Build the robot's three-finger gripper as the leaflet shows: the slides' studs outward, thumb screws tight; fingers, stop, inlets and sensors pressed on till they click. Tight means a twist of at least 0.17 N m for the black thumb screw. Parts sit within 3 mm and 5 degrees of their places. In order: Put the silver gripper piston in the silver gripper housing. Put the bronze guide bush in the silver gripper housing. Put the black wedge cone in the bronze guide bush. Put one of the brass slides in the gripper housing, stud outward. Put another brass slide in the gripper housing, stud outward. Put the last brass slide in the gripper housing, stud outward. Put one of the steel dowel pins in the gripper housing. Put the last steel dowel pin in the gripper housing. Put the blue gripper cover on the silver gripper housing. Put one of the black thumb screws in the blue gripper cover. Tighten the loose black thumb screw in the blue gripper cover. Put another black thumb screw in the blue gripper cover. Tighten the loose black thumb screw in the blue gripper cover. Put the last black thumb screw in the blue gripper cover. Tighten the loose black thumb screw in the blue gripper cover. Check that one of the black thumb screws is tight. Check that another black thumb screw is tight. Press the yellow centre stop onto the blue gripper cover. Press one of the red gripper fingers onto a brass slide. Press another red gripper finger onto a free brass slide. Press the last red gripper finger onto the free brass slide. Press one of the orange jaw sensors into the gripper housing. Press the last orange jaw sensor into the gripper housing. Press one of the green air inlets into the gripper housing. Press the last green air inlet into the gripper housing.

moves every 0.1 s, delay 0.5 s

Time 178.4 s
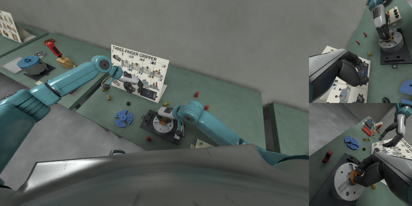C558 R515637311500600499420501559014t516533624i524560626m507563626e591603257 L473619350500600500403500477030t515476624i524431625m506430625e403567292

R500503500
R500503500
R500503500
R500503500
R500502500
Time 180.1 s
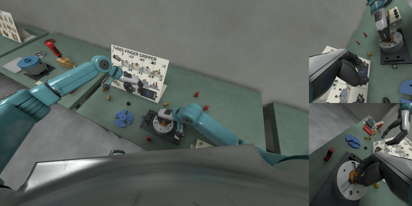C558 R515641311500600498420501559014t516532625i524560626m506562625e592603255 L473619350500600500403500477031t515476624i524430625m506430625e403567292

Rt500502500i500499500m500499500 L474529501500482500500
Rt500499500i500501500m500501500 L474529502500482500500e490506486
Rt500499500i500501500m500501500 L477530504500484500500
R500498500t500501500i499500500m500499500 L482530506500486500500
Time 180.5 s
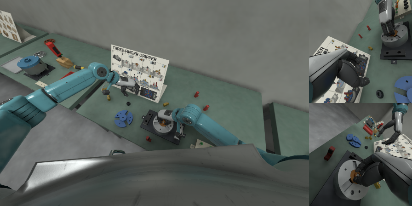C558 R515643311500600498420501559014t516532625i524560626m506562625e592603255 L466626350500600500408500461040t515481624i524426625m506426625e400569288

R501491500t500499500i500502500m500501500 L491526508500492500500
R504484501t500494500i500507500m500506500 L498519508501497501500
R518480507500502500500t500492500i500508500m500508500 L501511506
R534481513500505499500m501505500 L501506503
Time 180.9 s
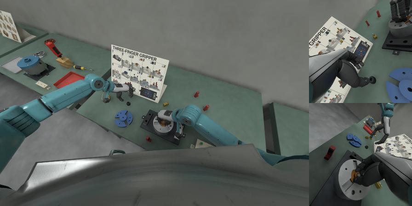C558 R515644311500600498420501559016t515531625i524561626m506563626e592603255 L455638351500600499421500439040t515481624i524426625m506425625e395573282

R545482516501506500500 L500502502
R548483518501507500500
R549482519500507500500
R549482518500507500500e529476496 L500500500
